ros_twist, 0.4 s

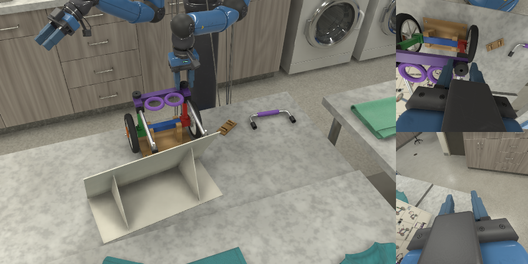R 412 -581 415, 61 -67 -42, -74 -67 0, 40. L 470 -127 260, 0 0 -100, -20 98 0, 39. Base. Camera 1582 -189 1062, -73 7 -68, 10 100 0

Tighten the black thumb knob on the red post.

right_twist: {linear: {x: 0.000, y: 0.000, z: 0.000}, angular: {x: 0.00, y: 0.00, z: 0.00}}
right_gripper: {position: 0.040}
left_twist: {linear: {x: 0.001, y: -0.001, z: -0.001}, angular: {x: 0.00, y: 0.00, z: 1.97}}
left_gripper: {position: 0.039}
cmd_vel: {linear: {x: 0.000, y: 0.000}, angular: {z: 0.000}}
